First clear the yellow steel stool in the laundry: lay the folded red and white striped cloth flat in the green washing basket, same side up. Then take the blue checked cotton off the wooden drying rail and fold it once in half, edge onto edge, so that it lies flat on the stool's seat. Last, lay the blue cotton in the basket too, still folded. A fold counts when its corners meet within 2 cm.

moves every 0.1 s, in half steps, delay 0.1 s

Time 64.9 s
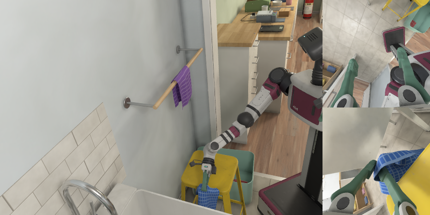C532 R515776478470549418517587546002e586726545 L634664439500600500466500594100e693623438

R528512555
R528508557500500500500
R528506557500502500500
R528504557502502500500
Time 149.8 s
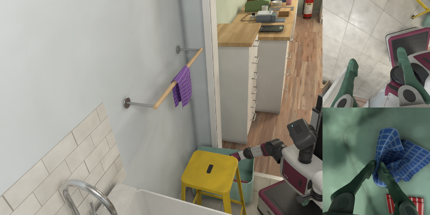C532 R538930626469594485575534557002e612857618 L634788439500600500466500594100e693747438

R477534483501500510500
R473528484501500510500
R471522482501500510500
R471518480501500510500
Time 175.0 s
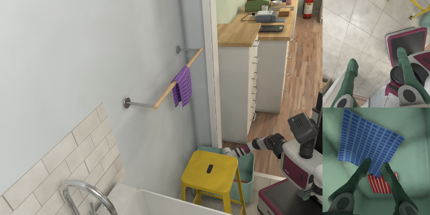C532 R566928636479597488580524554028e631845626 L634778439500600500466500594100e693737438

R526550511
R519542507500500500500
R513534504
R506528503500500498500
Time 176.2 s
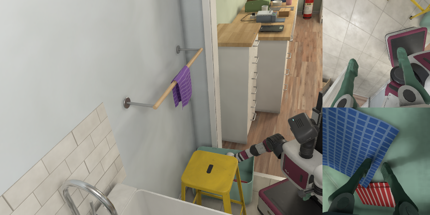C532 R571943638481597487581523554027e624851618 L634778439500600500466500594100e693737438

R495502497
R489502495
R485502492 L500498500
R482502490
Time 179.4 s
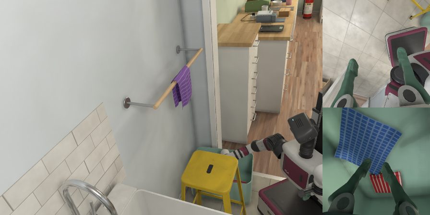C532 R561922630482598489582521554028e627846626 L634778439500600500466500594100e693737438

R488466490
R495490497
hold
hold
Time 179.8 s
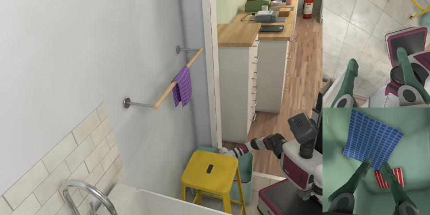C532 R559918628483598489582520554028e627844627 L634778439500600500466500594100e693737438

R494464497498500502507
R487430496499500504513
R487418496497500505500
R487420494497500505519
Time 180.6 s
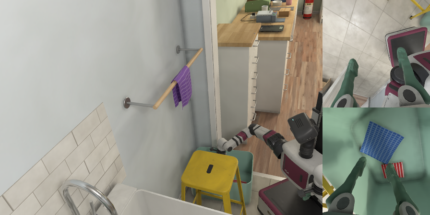C532 R555890626478597486580526554053e626821641 L634778439500600500466500594100e693737438

R487424496495500505500
R489428495497500505500
R491452495
R495482497
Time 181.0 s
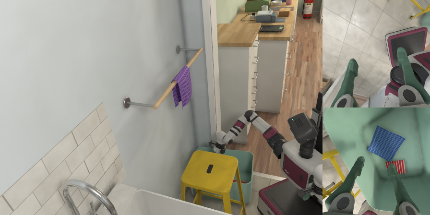C532 R552874625475595484579530553060e620791643 L634778439500600500466500594100e693737438

hold
R500500500
hold
hold
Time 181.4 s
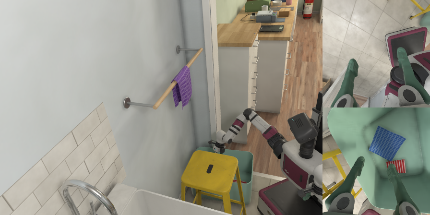C532 R552873625475595483579530553060e617785641 L634778439500600500466500594100e693737438

hold
hold
hold
hold
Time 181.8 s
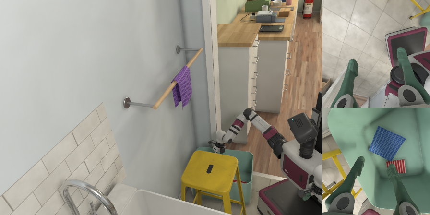C532 R552873625475595483579530553060e617785641 L634778439500600500466500594100e693737438

hold
hold
hold
hold
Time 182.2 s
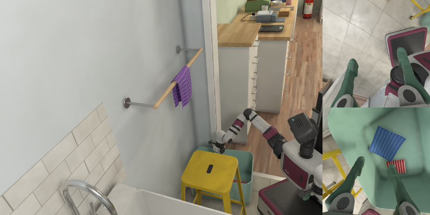C532 R552873625475595483579530553060e617785641 L634778439500600500466500594100e693737438

hold
hold
hold
hold
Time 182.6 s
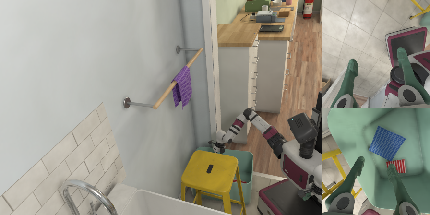C532 R552873625475595483579530553060e617785641 L634778439500600500466500594100e693737438

done
